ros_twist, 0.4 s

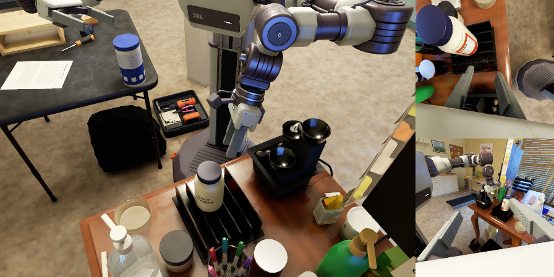R 433 -205 1234, 4 99 -12, 94 0 34, 104. L 551 219 1051, 38 -13 -92, -84 -46 -28, 44. Camera 1021 367 1651, -60 -26 -75, -40 92 0

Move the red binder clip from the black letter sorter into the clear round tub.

right_twist: {linear: {x: 0.000, y: 0.000, z: 0.000}, angular: {x: 0.00, y: 0.00, z: 0.00}}
right_gripper: {position: 0.104}
left_twist: {linear: {x: 0.021, y: 0.008, z: -0.062}, angular: {x: 0.11, y: 0.36, z: 0.61}}
left_gripper: {position: 0.044}
